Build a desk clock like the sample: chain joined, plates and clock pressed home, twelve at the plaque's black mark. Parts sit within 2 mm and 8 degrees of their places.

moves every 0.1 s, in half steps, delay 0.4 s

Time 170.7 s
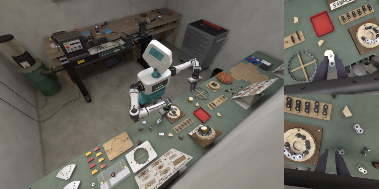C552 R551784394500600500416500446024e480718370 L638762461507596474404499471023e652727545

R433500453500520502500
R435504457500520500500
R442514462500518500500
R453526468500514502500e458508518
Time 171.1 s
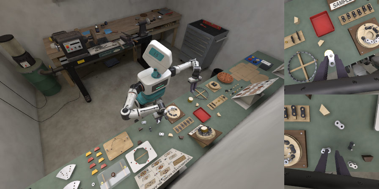C552 R534784383500600500407500463024e458721373 L638762461507596474404499471023e652727545

R469538478498508502500
R484544488498504500500
R493540495
R498530498
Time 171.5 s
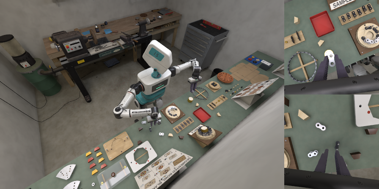C552 R521786374501600500403501476024e445723378 L638762461507596474404499471023e652727545

R498516500
hold
hold
hold
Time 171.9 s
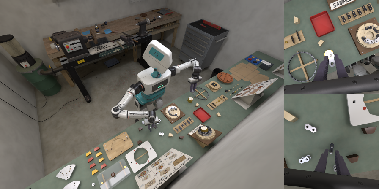C552 R517794371500600500402500479024e443726379 L638762461507596474404499471023e652727545

R502504500
R502512500
R502520500
R502524500502502500500
R500526500
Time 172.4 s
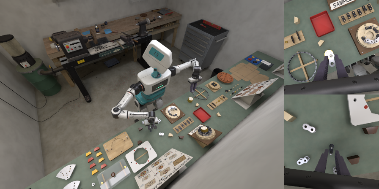C552 R517796371500600500402500479024e442726379 L638762461507596474404499471023e652727545

R500524500500500500500
R500518500
R500512500
hold
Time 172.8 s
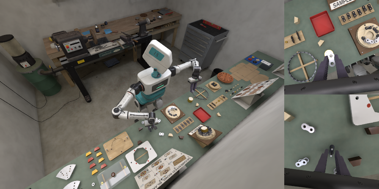C552 R518800371500600500402500479024e443728379 L638762461507596474404499471023e652727545

hold
hold
R500500500500500500495
hold
